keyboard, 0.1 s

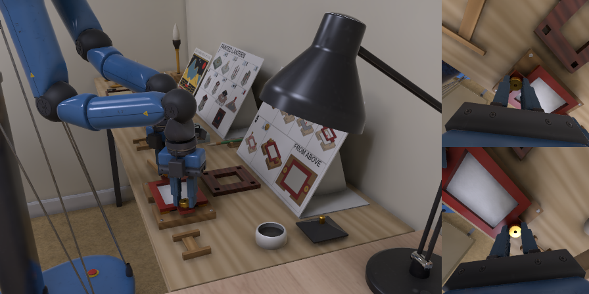R -95 487 890, 0 100 0, 97 0 -25, 26. L -153 490 1056, 0 100 0, 78 0 -63, 26. Base. Camera 541, -1 37 93, 100 3 0

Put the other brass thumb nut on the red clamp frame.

R> e13 x26 L> e12 x26
